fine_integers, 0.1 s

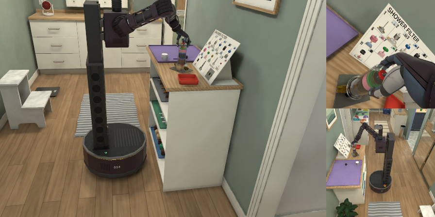R 485 -101 1036, 0 0 -100, 99 -12 0, 53, tips 13 6 105, 20 72 106, 5 73 106, -8 33 56, -18 33 50. Base. Camera -31 -1793 1463, 20 86 -46, 98 -21 5
48464,-10105,103559,23481,20852,-14,5340,1269,645,10498,2028,7210,10556,535,7280,10565,-816,3317,5550,-1828,3300,4987,0,0,0

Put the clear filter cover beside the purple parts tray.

48396,-10106,103595,23483,20853,-6,4030,1271,1074,10498,1930,7214,10558,535,7228,10470,-816,3372,5299,-1728,3300,4837,-10,10,1
